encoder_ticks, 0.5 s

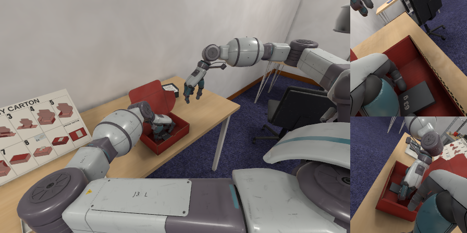R joints 118 50 -90 104 111 -59 -38, 690 -101 994, 0 0 -100, 7 100 0, 30, tips 22 23 153, 22 93 155, 9 54 93. L joints 102 48 -89 100 101 -50 -41, 692 101 827, 0 -1 -100, -12 99 -1, 33, tips 24 -21 137, 24 -94 138, 9 -55 90. Torso joints 422. Base. Camera 144 453 1480, 62 -48 -62, -62 -78 -1
3391,2614,1022,3226,3316,1381,1613,30,22,23,153,22,93,155,9,54,93,3210,2595,1037,3183,3199,1475,1580,33,24,-21,137,24,-94,138,9,-55,90,422,0,0,2048

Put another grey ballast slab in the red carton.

3391,2615,1022,3227,3316,1381,1613,30,22,23,153,22,93,155,9,54,92,3232,2603,1053,3201,3206,1449,1600,35,23,-20,139,23,-96,140,9,-54,93,422,0,0,2048
